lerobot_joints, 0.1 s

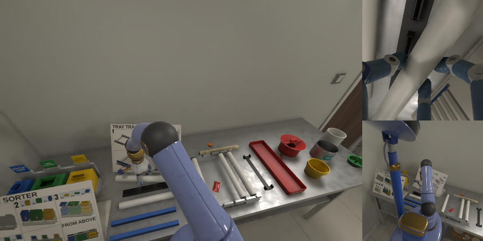R joints -27 47 0 92 0 42 40, 516 229 84, -1 0 -100, 97 -24 -1, 32, tips 0 -29 146, 16 13 145, -18 13 144. Torso joints 589. Base. Camera 24 131 827, 77 -18 -61, -23 -97 0
{"j1.pos": -26.5, "j2.pos": 46.9, "j3.pos": 0.1, "j4.pos": 91.6, "j5.pos": 0.0, "j6.pos": 42.0, "j7.pos": 40.3, "grip.pos": 22, "thumb_x.pos": 0.0, "thumb_y.pos": -28.7, "thumb_z.pos": 146.3, "index_x.pos": 16.1, "index_y.pos": 13.4, "index_z.pos": 144.5, "middle_x.pos": -17.6, "middle_y.pos": 13.3, "middle_z.pos": 144.5, "t1.pos": 589.3, "forward.pos": 0.0, "left.pos": 0.0, "turn_left.pos": 0.0}

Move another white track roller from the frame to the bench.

{"j1.pos": -27.9, "j2.pos": 54.8, "j3.pos": 1.9, "j4.pos": 79.1, "j5.pos": -2.0, "j6.pos": 46.0, "j7.pos": 36.1, "grip.pos": 12, "thumb_x.pos": 0.0, "thumb_y.pos": -18.4, "thumb_z.pos": 142.5, "index_x.pos": 11.9, "index_y.pos": 7.1, "index_z.pos": 141.3, "middle_x.pos": -13.4, "middle_y.pos": 7.1, "middle_z.pos": 141.4, "t1.pos": 589.3, "forward.pos": 0.0, "left.pos": 0.0, "turn_left.pos": 0.0}
